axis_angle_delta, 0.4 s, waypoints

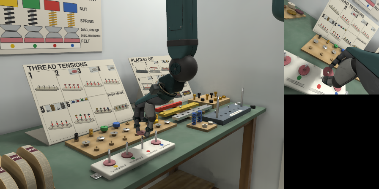R 527 74 76, 3 15 -99, 100 -8 2, 16, tips 15 25 125, 16 68 125, 6 44 67. Camera -18 574 341, 72 -66 -20, -68 -74 0

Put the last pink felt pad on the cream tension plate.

position: 0.0 -0.1 -0.3; rotation: 0.78 0.10 0.61 0.1; gripper: 0.1; thumb: 0.1 0.6 -0.1; index: 0.1 -0.5 -0.1; middle: 0.0 0.0 0.0
